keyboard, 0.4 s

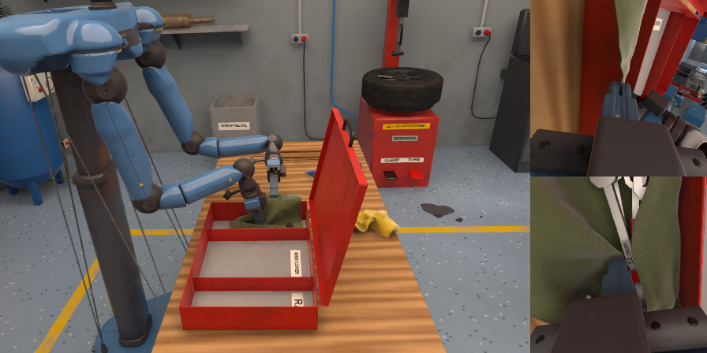R -50 808 1216, 21 98 0, -3 1 -100, 0. L 3 736 1297, -2 57 -82, -1 -82 -57, 2. Base. Camera 834, -2 45 89, 100 4 0

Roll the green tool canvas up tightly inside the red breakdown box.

R> f1 s2 L> x1
